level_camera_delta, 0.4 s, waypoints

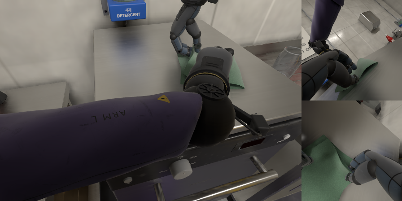R 116 205 412, 56 83 5, -82 55 17, 1, tips 17 30 107, 26 47 108, 7 47 108. L 141 206 297, 24 73 64, -25 68 -69, 14, tips 17 -25 106, 26 -55 106, 7 -55 106. Head -15 44. Camera 1352, 0 70 72, 100 0 0

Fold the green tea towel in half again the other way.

R498499500500500500499t504539479i500476484m500485492 L500501500500500500504t500503501i500500500m500500500 E500500
